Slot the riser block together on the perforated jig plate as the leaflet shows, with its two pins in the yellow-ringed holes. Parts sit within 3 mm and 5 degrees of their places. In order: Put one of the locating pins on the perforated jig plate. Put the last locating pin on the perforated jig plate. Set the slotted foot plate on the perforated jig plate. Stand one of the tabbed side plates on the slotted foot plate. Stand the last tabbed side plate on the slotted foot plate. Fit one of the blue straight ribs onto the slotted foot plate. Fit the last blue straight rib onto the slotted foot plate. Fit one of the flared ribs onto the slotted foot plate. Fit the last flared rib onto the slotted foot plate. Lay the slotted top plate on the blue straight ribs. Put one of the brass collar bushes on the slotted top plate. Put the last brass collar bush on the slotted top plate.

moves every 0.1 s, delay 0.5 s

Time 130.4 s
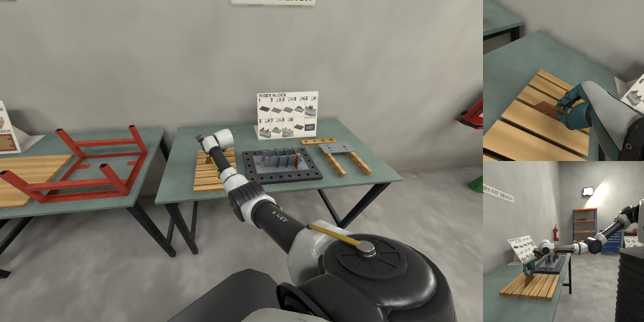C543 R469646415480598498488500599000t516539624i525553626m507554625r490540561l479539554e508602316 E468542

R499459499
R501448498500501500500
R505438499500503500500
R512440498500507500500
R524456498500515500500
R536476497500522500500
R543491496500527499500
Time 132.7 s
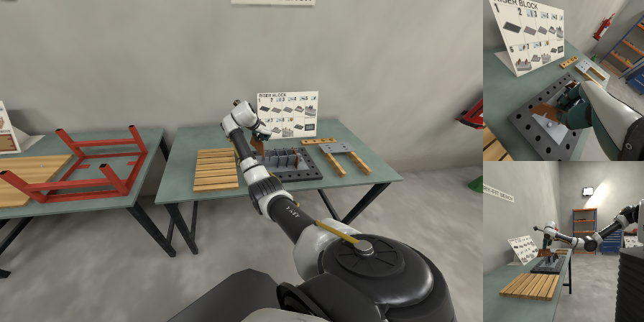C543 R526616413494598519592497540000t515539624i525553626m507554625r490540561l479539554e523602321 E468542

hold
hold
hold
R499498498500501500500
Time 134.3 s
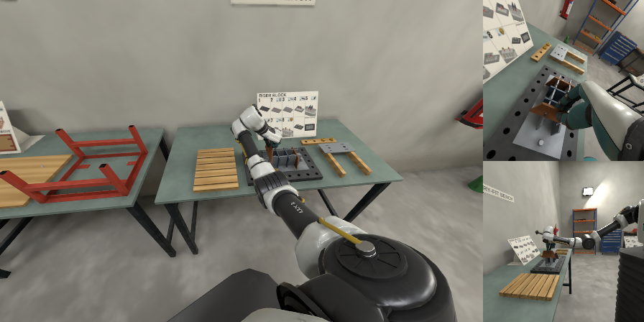C543 R540625413501598520600497506000t515539624i525553626m507554625r490540561l479539554e527599324 E468542

R500503498
R499503498
R499503498
R500503498
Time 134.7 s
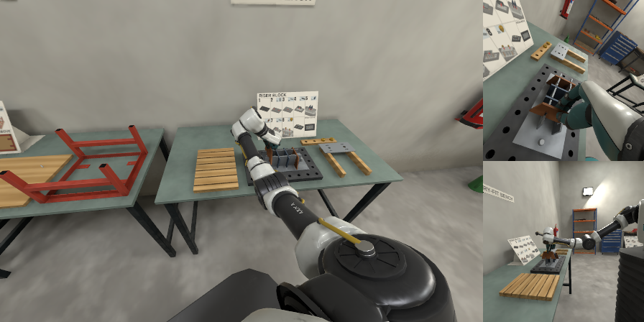C543 R540627413501598520600497506000t515539624i525553626m507554625r490540561l479539554e527600323 E468542

R500503498
R500503499
R500503499
R500502498
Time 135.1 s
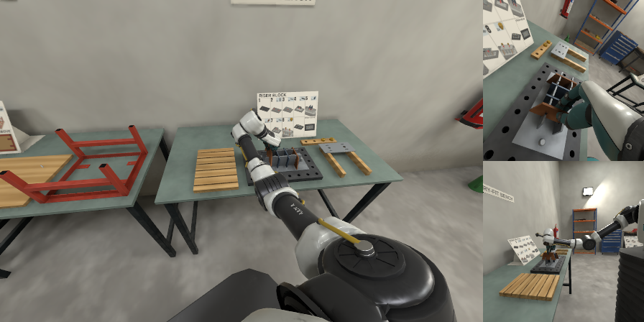C543 R540630413501598520600497506000t515539624i525553626m507554625r490540561l479539554e527600323 E468542

R499503498
R499503498
R500503498
R500503498
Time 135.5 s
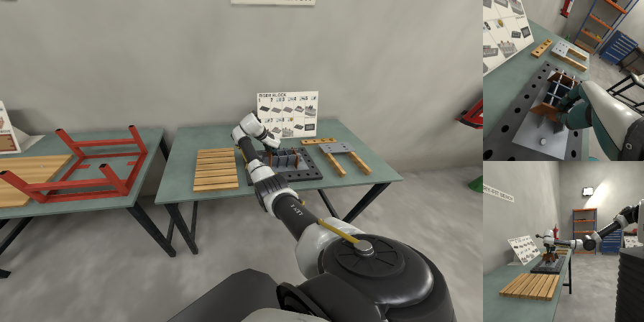C543 R540632413501598520600497506000t515539624i525553626m507554625r490540561l479539554e527601322 E468542

R500503498
R500503498
R500503498
R500503499
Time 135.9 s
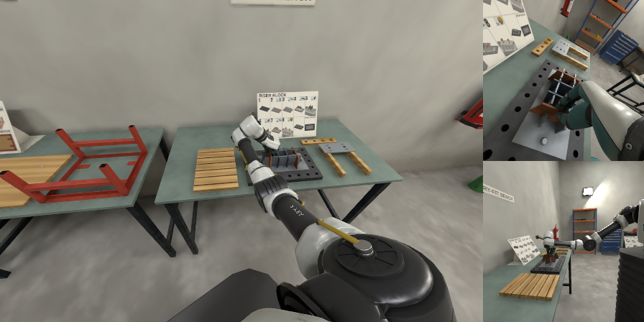C543 R540635413501598520600498506000t515539624i525553626m507554625r490540561l479539554e527601322 E468542

R500503499
R500502498
R500502498
R500502498
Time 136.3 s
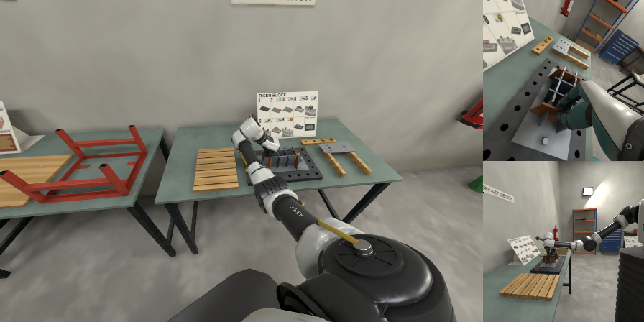C543 R540637413501598520600498506000t515539624i525553626m507554625r490540561l479539554e527602322 E468542

hold
hold
R500499499t503516494i497492497m499493496
Rt501506498i499497499m500497499
